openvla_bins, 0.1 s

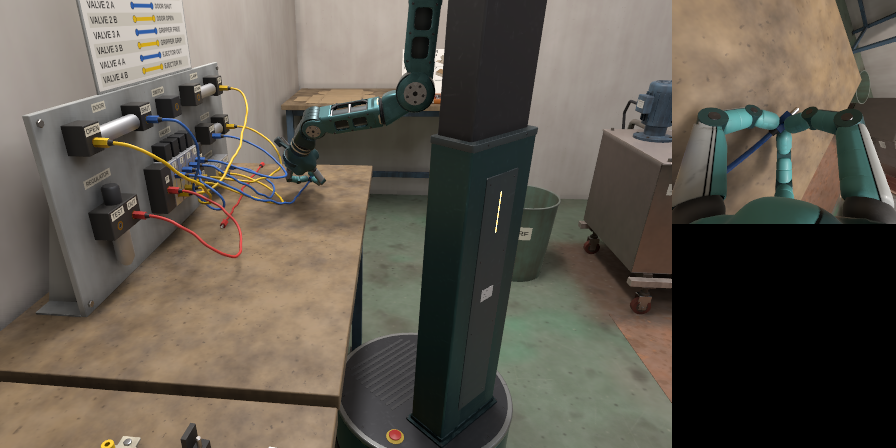R -74 -137 1392, 20 42 89, 93 -36 -4, 10, tips 0 -15 136, 9 5 133, -13 8 136. Base. Camera 1290, -2 -91 -42

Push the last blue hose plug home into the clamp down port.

128 128 128 128 128 128 0 128 128 128 128 128 128 128 128 128 128 128 128
